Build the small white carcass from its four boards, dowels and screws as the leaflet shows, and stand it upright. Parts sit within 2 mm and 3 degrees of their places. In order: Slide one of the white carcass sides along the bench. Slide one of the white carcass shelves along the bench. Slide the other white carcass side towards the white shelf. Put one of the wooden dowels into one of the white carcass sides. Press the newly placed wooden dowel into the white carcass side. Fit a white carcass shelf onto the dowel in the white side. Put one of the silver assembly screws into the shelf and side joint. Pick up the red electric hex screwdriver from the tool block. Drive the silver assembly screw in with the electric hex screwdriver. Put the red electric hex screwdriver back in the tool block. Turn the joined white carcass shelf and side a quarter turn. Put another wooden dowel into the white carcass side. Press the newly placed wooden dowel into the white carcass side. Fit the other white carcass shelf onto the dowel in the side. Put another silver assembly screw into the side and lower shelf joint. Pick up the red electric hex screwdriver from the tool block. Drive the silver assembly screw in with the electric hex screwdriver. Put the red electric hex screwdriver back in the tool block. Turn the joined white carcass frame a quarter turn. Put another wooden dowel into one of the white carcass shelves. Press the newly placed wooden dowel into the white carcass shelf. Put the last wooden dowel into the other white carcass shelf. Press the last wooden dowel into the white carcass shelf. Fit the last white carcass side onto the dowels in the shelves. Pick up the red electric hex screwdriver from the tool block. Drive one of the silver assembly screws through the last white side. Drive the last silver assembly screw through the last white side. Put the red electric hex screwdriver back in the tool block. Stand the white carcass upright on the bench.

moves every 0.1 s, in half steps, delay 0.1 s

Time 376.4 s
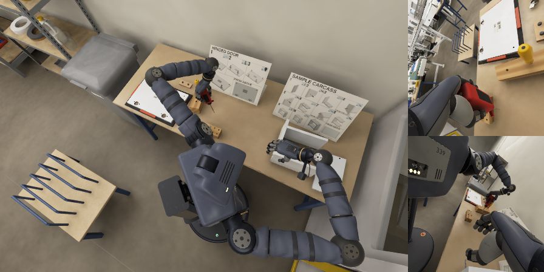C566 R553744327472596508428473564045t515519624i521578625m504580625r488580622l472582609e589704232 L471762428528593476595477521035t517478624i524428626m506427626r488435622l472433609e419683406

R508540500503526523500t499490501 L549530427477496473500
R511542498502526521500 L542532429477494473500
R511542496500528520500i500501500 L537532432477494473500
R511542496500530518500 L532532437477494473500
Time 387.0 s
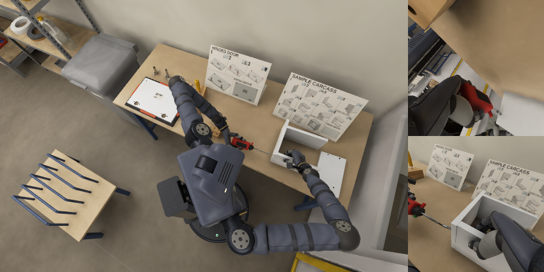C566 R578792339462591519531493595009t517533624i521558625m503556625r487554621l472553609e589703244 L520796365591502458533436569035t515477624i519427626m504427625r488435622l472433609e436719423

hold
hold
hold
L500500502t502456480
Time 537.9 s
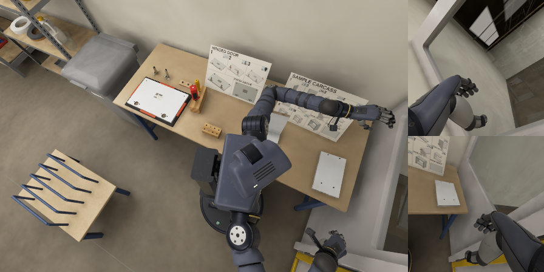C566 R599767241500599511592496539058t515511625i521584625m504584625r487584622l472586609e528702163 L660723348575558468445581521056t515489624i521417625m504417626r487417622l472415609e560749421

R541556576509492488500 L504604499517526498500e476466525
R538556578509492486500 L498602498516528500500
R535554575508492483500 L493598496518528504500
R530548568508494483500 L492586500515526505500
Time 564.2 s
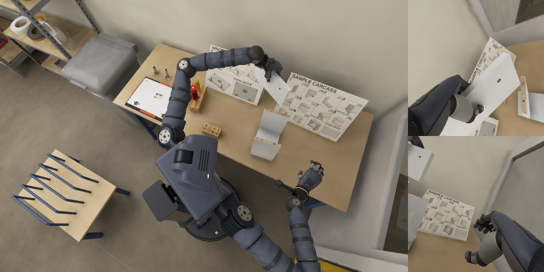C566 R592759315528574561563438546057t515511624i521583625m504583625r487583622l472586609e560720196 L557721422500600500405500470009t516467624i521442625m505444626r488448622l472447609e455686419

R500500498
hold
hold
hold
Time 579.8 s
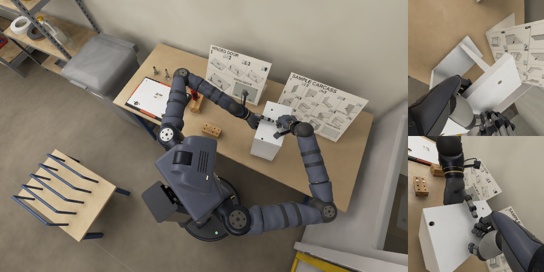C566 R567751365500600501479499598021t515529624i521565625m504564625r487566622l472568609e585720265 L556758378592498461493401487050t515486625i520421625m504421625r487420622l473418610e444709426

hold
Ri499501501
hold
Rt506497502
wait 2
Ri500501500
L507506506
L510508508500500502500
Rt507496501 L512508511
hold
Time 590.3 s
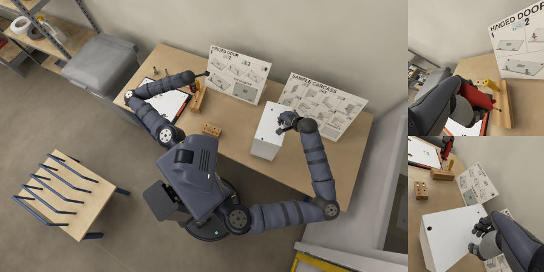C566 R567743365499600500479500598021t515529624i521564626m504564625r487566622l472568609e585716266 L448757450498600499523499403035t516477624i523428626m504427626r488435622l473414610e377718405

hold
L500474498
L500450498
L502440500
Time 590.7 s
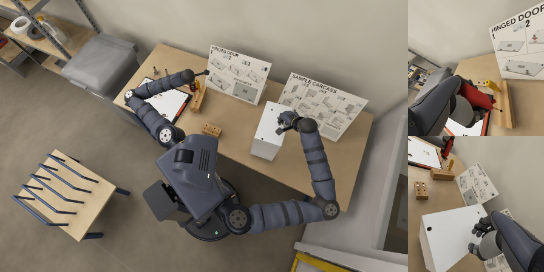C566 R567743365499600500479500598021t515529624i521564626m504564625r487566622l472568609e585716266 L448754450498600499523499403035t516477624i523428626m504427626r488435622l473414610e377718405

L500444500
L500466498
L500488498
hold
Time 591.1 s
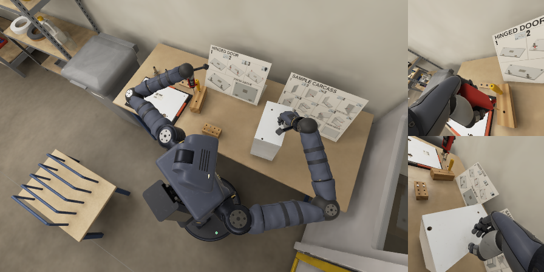C566 R567743365499600500479500598021t515529624i521564626m504564625r487566622l472568609e585716266 L448745450498600499523499403035t516477624i523428626m504427626r488435622l473414610e379717407

hold
L511506494499492494500
L525514487497482487500
L532518483494476482500
L533518481491474477500
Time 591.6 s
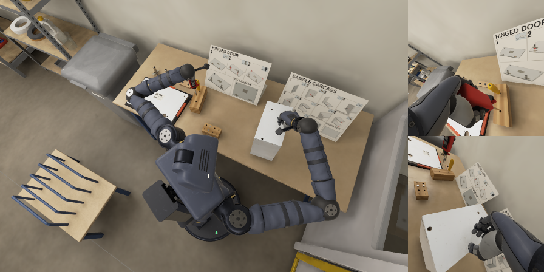C566 R567743365499600500479500598021t515529624i521564626m504564625r487566622l472568609e585716266 L451746448503600497530497405035t516477624i523428626m504427626r488435622l473414610e380716408

L531516478489472477500
L529514478486472481500t506454478m501519493l500501500
L527514479485472482500
L527514481485470484500
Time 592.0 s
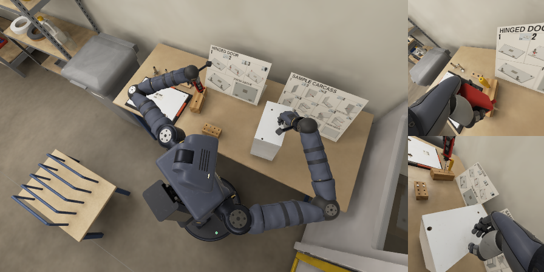C566 R567743365499600500479500598021t515529624i521564626m504564625r487566622l472568609e585716266 L459751444520598492547483414035t516477624i523428626m504427626r488435622l473415610e383715410

L527512481487468487500
L525512481486468489500
L522512482488468491500
L520512484487466493500
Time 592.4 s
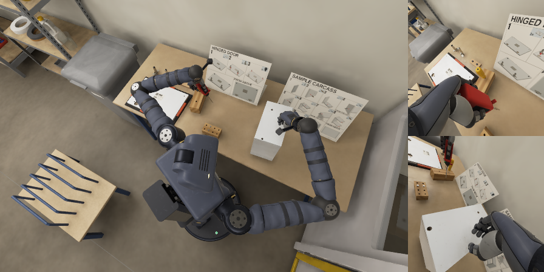C566 R567743365499600500479500598021t515529624i521564626m504564625r487566622l472568609e585716266 L465754440533594488564469430035t516477624i523428626m505427626r488435622l473415610e387713413

L520512484487466495500
L518512483489466495500
L516512485490464498500
Re502500500 L514510485490464498500e522488511
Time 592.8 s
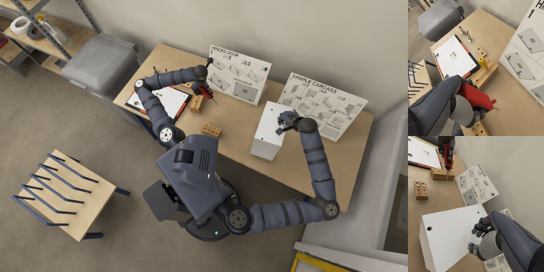C566 R567743365499600500479500598021t515529624i521564626m504564625r487566622l472568609e585716266 L470757436540591489578460452035t516477624i523428626m505427626r488435622l473415610e392712416

L514510485490466500500e521484509
L514510485490466500500e522492511
L512510484490464500500e521498509
L510510484491464502500e521494509
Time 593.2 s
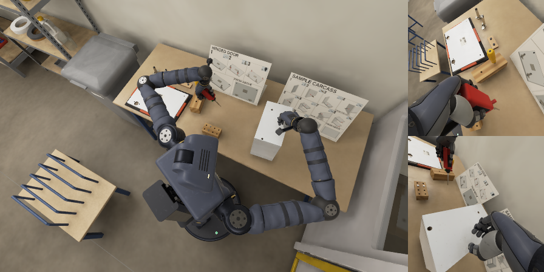C566 R567743365499600500479500598021t515529624i521564626m504564625r487566622l472568609e585716266 L473760433543590493587457478035t516477624i523428626m505427626r488435622l473415610e397710419

L510506484491464502500t507454478i497532488l500501500
L510506482491464502500
L506506483491464504500
L506506483491466504500
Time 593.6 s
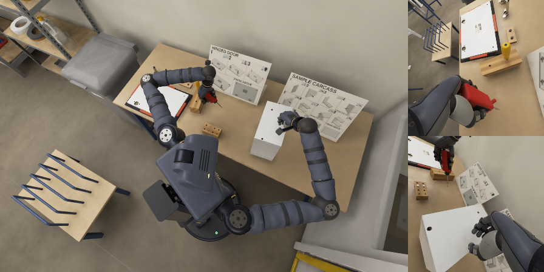C566 R567743365499600500479500598021t515529624i521564626m504564625r487566622l472568609e585716266 L475763430543590499590458506035t518478624i522427626m505427625r488435622l473416610e401709420

L504506480491466504500
L504504480493464505500t502454479
L502502480492464507500
L503502478490466506500
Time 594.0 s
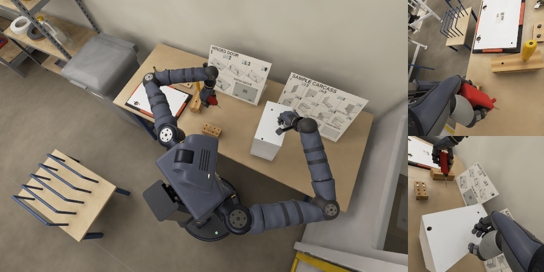C566 R567743365499600500479500598021t515529624i521564626m504564625r487566622l472568609e585716266 L477764426539592505586462533035t520478624i521427626m504428625r488435622l473416610e404708421

L503502478490466506500
L501502478492464507500
L497500477492464508500
L497500475490466508500
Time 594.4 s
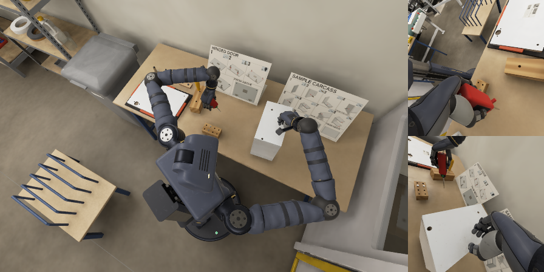C566 R567743365499600500479500598021t515529624i521564626m504564625r487566622l472568609e585716266 L477765422532594509576469558035t519478624i521427626m504428625r488435622l473416610e406709422

L497498475490466508500
L496498472492466508500t501454479i499531489
L496496472492466508500e498492498
L494496472490466510500e497492497
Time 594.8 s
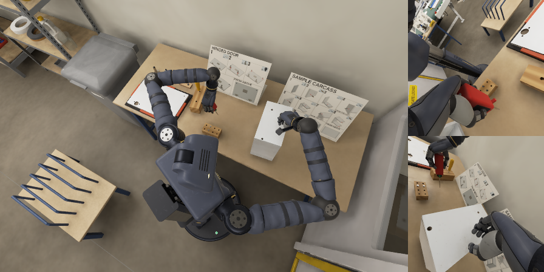C566 R567743365499600500479500598021t515529624i521564626m504564625r487566622l472568609e585716266 L476766416523597509559478578035t519478624i521427626m504428625r488435622l473416610e406709422

L492494470490466510500e493500496
L492494470490466510500e491504496
L490492469489468512500e486508497
L490490469489470512500e489504495
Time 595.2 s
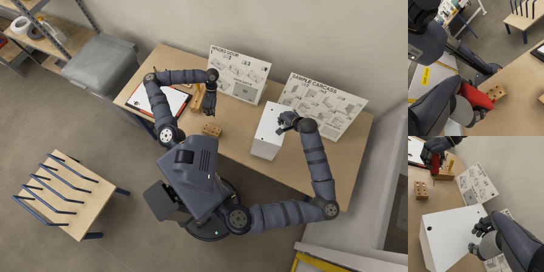C566 R567743365499600500479500598021t515529624i521564626m504564625r487566622l472568609e585717267 L474765410513599507538489592035t517478624i522428626m505427625r488435622l473416610e404709421

L491492474492474510500
L493492478492478508500
L494494482494484507500
L495496487497490505500
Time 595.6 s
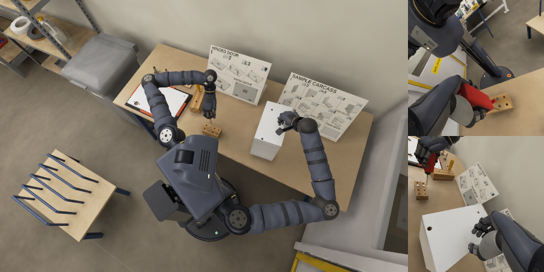C566 R567743365499600500479500598021t515529624i521564626m504564625r487566622l472568609e585717267 L472764404504600501519498598035t517478624i522428626m505427625r488435622l473416610e402710420

L497496493498494502500
hold
hold
hold
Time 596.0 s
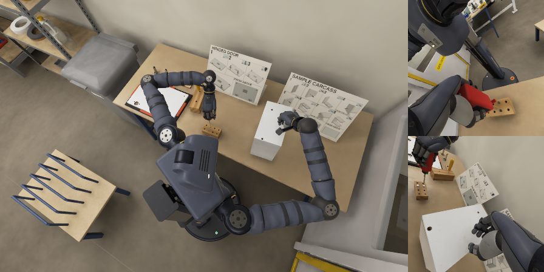C566 R567743365499600500479500598021t515529624i521564626m504564625r487566622l472568609e585717267 L471763402502600500513500599035t517478624i522428626m505427625r488435622l473416610e401710420

hold
L500506498
L500514498
L500510500502502500500
hold
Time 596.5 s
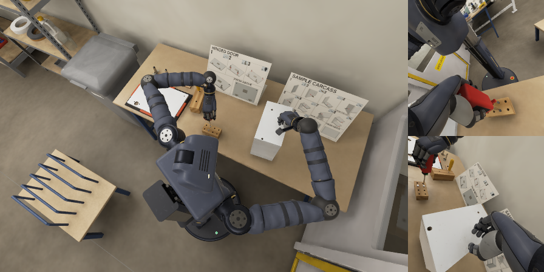C566 R567743365499600500479500598021t515529624i521564626m504564625r487566622l472568609e585717267 L471766402502600500514500599035t517478624i522428626m505427625r488435622l473416610e401710420

hold
L500496498
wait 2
L500500500
L500502498498498498500
L500504498
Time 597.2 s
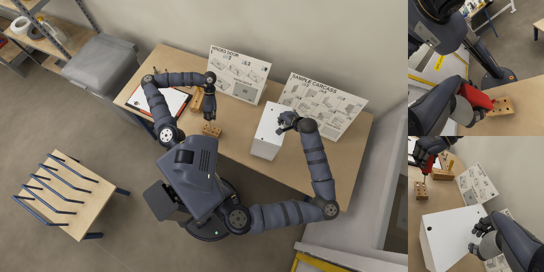C566 R567743365499600500479500598021t515529624i521564626m504564625r487566622l472568609e585717267 L471766402502600501514499599035t517478624i522428626m505427625r488435622l473416610e401710420

L498504500
L498504500
L500504500
L500504500
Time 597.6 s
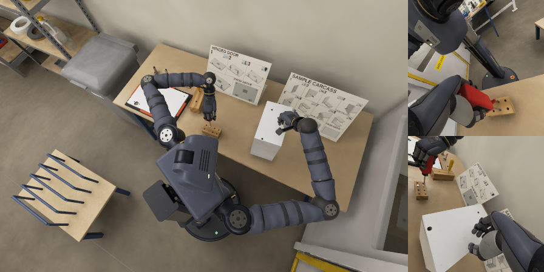C566 R567743365499600500479500598021t515529624i521564626m504564625r487566622l472568609e585717267 L471767402503600500513500599035t517478624i522428626m505427625r488435622l473416610e400711420

hold
L498504500
hold
hold
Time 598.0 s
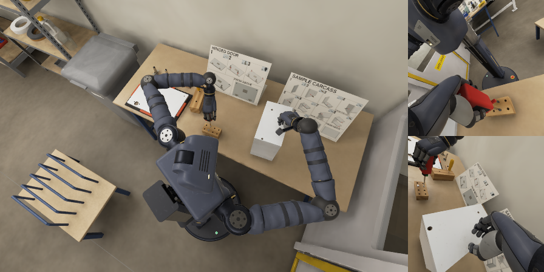C566 R567743365499600500479500598021t515529624i521564626m504564625r487566622l472568609e585717267 L472767402503600500513500599035t517478624i522428626m505427625r488435622l473416610e400711420

hold
hold
L498504500
hold
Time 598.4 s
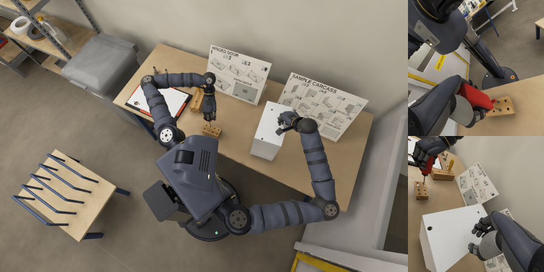C566 R567743365499600500479500598021t515529624i521564626m504564625r487566622l472568609e585717267 L471767402503600500513500599035t517478624i522428626m505427625r488435622l473416610e400711420

L500502498
L504502499
L503504503
L501504504
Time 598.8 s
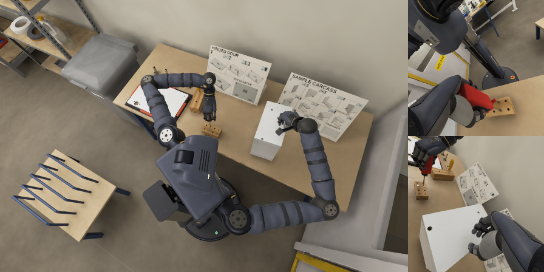C566 R567743365499600500479500598021t515529624i521564626m504564625r487566622l472568609e585717267 L472767401503600500513500599035t517478624i522428626m505427625r488435622l473416610e401711420

L499502504
L495504503
hold
L496502499
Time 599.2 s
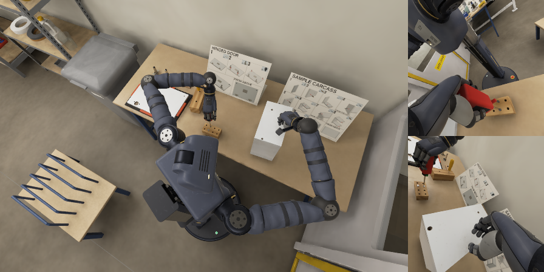C566 R567743365499600500479500598021t515529624i521564626m504564625r487566622l472568609e585717267 L472767402503600500513500599035t517478624i522428626m505427625r488435622l473416610e401711420

L498502498
L501502496
hold
L502498500
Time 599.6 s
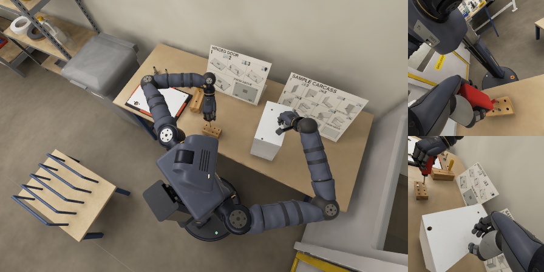C566 R567743365499600500479500598021t515529624i521564626m504564625r487566622l472568609e585717267 L471768402503600500513500599035t517478624i522428626m505427625r488435622l473416610e400711420

hold
L500498500
hold
hold
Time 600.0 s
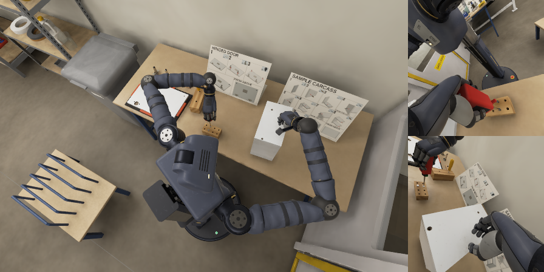C566 R567743365499600500479500598021t515529624i521564626m504564625r487566622l472568609e585717267 L471768402503600500513500599035t517478624i522428626m505427625r488435622l473416610e401711420

L500492500
L500486500
L500484500
L500484498
L500482498
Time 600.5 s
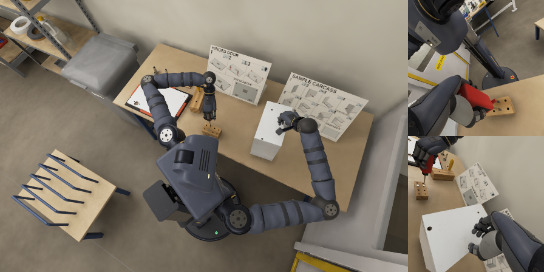C566 R567743365499600500479500598021t515529624i521564626m504564625r487566622l472568609e585717267 L471766402503600500514500599035t517478624i522428626m505427625r488435622l473416610e400711420

L498478498
L498476500
L500472500
L500468500500500502500
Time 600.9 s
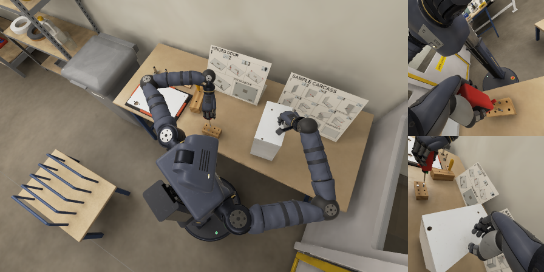C566 R567743365499600500479500598021t515529624i521564626m504564625r487566622l472568609e585717267 L471762402503600500514500599035t517478624i522428626m505427625r488435622l473416610e400710420

L500464498
L502464498
L500468500
L500480500
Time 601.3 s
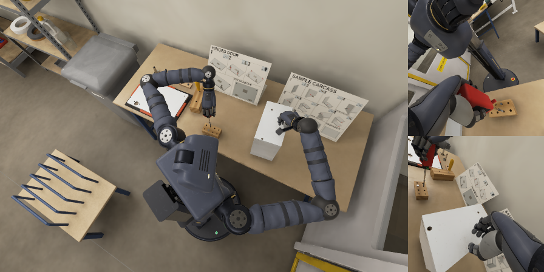C566 R567743365499600500479500598021t515529624i521564626m504564625r487566622l472568609e585717267 L472754402502600500514500599035t517478624i522428626m505427625r488435622l473416610e401709420

hold
hold
hold
R496506479 L521476498500492498500
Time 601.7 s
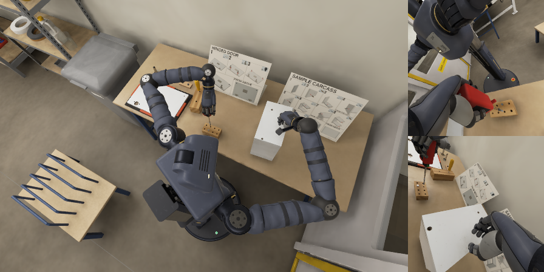C566 R567743365499600500479500598021t515529624i521564626m504564625r487566622l472568609e585717267 L472752402502600500514500599035t517478624i522428626m505427625r488435622l473416610e401708420

R493512459e504502456 L542452497500482498500
R495514450 L559438492500474498500t502455479
R494514454 L568432490503470497500
R496510472 L571430493503468497500
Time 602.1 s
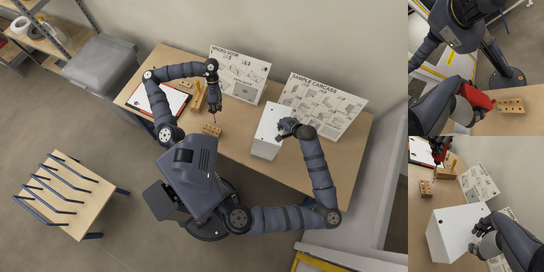C566 R566745357500600500479500598021t515529624i521564626m504564625r487566622l472568609e585717259 L481742401503600501498500600035t516478624i522428626m505427625r488435622l473416610e405703422

R498502491 L573428495501468496500
L574432498501470496500
L577432496503470497500
L577432492503472497500t506455480m500520493
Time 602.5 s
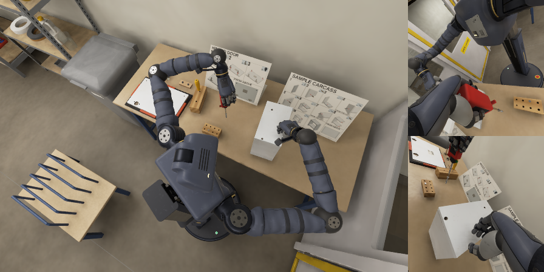C566 R565746355499600500479500598021t515529624i521564626m504564625r487566622l472568609e585718256 L498727401505600503475498597035t514478624i522428626m505427626r488435622l473416610e416697423

L579434493503474497500
L581438495502476498500e562454487
Re500500498 L582442498502478500500
L584444500500480500500
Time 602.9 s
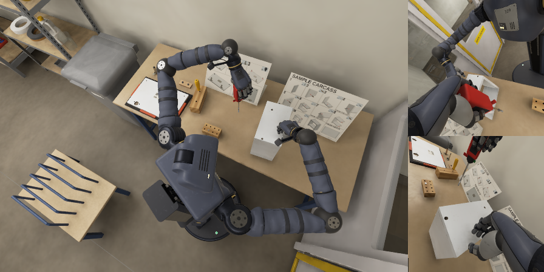C566 R565746355499600500479500598021t515529624i521564626m504564625r487566622l472568609e585718256 L516713400505600506456497590035t514478624i522428626m505427626r488435622l473416610e429687422

L588448499500482500500
L590456499500486500500t507455479i498531488
L595460498500490502500
L595470496497492503500
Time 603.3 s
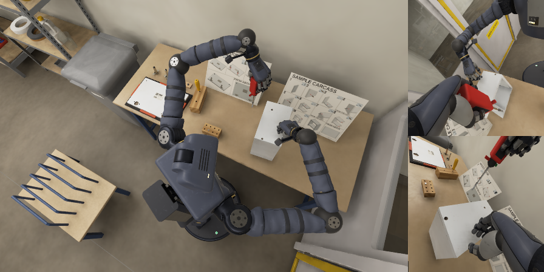C566 R565746355499600500479500598021t515529624i521564626m504564625r487566622l472568609e585718256 L536703400503600505446497584035t515478624i523428626m505427626r488435622l473416610e447678418

L593480496498492502500
L581490493498494502500
L566500490498494502500
L547506490498496500500
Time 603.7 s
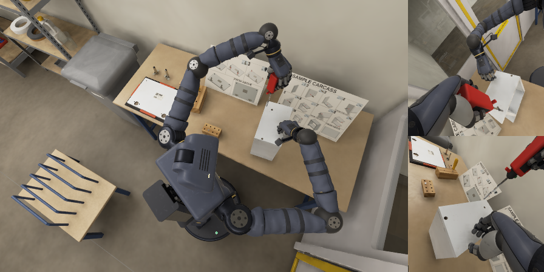C566 R565746355499600500479500598021t515529624i521564626m504564625r487566622l472568609e585718256 L555699399500600503441498581035t516478624i524428626m505427626r488435622l473416610e468675409

L530506492498496500500
L513502495
hold
L498498500
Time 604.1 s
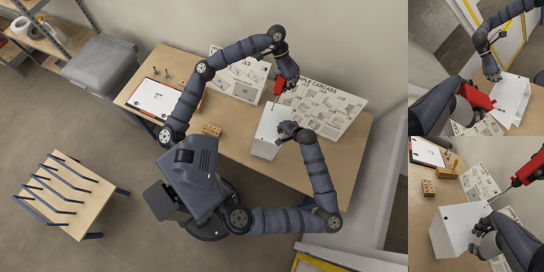C566 R565746355499600500479500598021t515529624i521564626m504564625r487566622l472568609e585718256 L561701398500600501439499579035t516478624i524428626m505427626r488435622l473416610e476677405

hold
hold
R500508500
R498516500 Lt507454479
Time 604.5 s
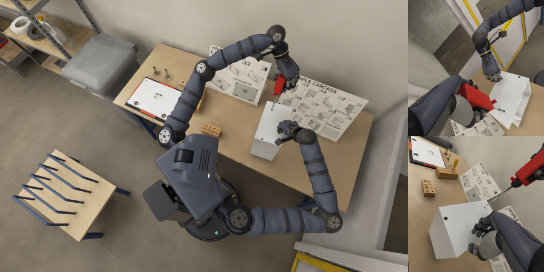C566 R565746355499600500479500598021t515529624i521564626m504564625r487566622l472568609e585718256 L561701398500600502439499579035t516478624i524428626m505427626r488435622l473416610e476677405

R498520500
R498518500
R498516500
R500512500
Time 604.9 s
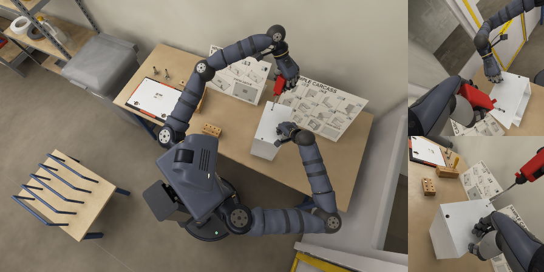C566 R565750355499600500479500598021t515529624i521564626m504564625r487566622l472568609e585720256 L561701398500600502439499579035t518478624i524428626m505428625r488435622l473416610e476677405

R500510498
R500512498
R500516498
R500522498i500501500
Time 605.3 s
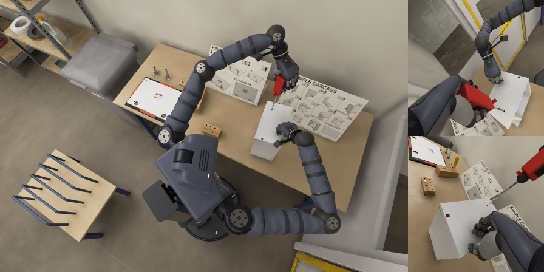C566 R565751355500600501479499598020t515529624i521564625m504564625r487566622l472568609e585721255 L561700398500600502439499579035t518478624i524428626m505428625r488435622l473416610e476677405

R500526498
R500530498
R500532500t501500501
Ri501500500
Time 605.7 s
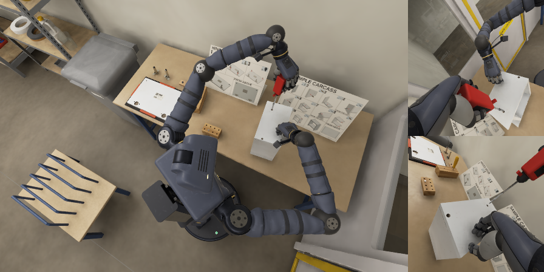C566 R565751355500600501479499598020t514529624i521565625m504564625r487566622l472568609e585721255 L560700397500600502439499579035t518478624i524428626m505428625r488435622l473416610e476677405

hold
Rt501499501
hold
R500534500m500501500
R502536498t502499501i500501501
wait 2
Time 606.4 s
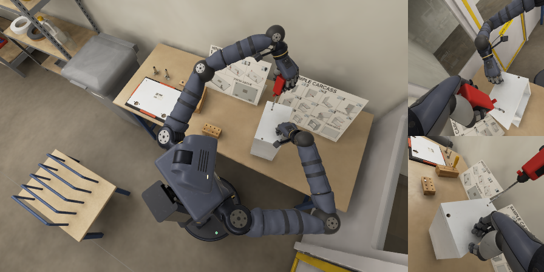C566 R565751355500600501479499598020t514530624i521564625m504565625r487566622l472568609e585721256 L560700397500600502439499579035t518478624i524428626m505428625r488435622l473416610e476677405

Rt502498501
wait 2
R500538500
R500540500 Lt504454479i496532487
Rt503498502
R502540498i499503501 Li500531488
